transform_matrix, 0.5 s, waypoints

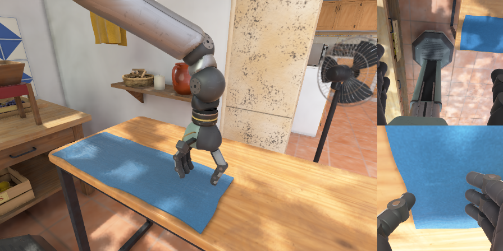R 408 -740 834, -1 2 -100, 0 100 2, 62, tips 0 -41 145, 23 39 146, 0 39 147, -23 40 146. L 482 -64 1355, 0 0 -100, 0 -100 0, 126, tips 0 76 145, 23 -74 147, 0 -74 147, -23 -74 147. Camera 18 -933 1154, 79 47 -39, 52 -86 2
right matrix: -1.000 -0.002 -0.010 0.408 -0.002 1.000 0.021 -0.740 0.010 0.021 -1.000 0.834; gripper: 0.062; thumb: 0.000 -0.041 0.145; index: 0.023 0.039 0.146; middle: 0.000 0.039 0.147; ring: -0.023 0.040 0.146
left matrix: 1.000 -0.001 -0.001 0.482 -0.001 -1.000 0.002 -0.064 -0.001 -0.002 -1.000 1.355; gripper: 0.126; thumb: 0.000 0.076 0.145; index: 0.023 -0.074 0.147; middle: 0.000 -0.074 0.147; ring: -0.023 -0.074 0.147

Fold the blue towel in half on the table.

right matrix: -1.000 -0.008 -0.005 0.411 -0.008 1.000 0.016 -0.767 0.004 0.016 -1.000 0.834; ring: -0.023 0.039 0.146
left matrix: 1.000 -0.001 -0.001 0.482 -0.001 -1.000 0.001 -0.063 -0.001 -0.001 -1.000 1.355
